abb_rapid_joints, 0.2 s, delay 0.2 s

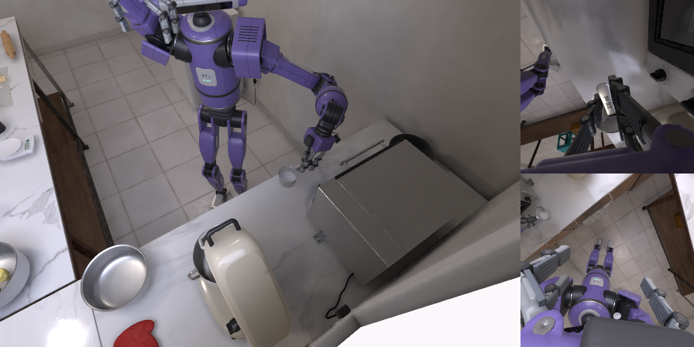R joints 158 53 -100 83 -32 106 -118, 337 -12 1565, 0 0 -100, 0 -100 0, 128. L joints -15 59 39 114 81 -96 -47, 317 500 1070, 29 -20 -93, 75 66 9, 18. Torso joints 553. Camera 1006 457 1969, -56 -12 -82, -22 98 1
T_ROB_R: MoveAbsJ [158.0,53.4,-100.0,82.7,-31.5,106.2,-117.9], vmax, fine, tool0;
T_ROB_R: g_MoveTo 127.9;
T_ROB_L: MoveAbsJ [-15.3,58.7,38.9,114.3,80.6,-96.1,-46.8], vmax, fine, tool0;
T_ROB_L: g_MoveTo 17.9;
Set_torso [552.6];

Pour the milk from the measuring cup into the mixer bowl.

T_ROB_R: MoveAbsJ [158.0,53.5,-99.9,82.7,-31.5,106.1,-117.8], vmax, fine, tool0;
T_ROB_L: MoveAbsJ [-14.0,59.8,38.2,114.4,81.7,-95.9,-45.6], vmax, fine, tool0;
T_ROB_L: g_MoveTo 0.2;
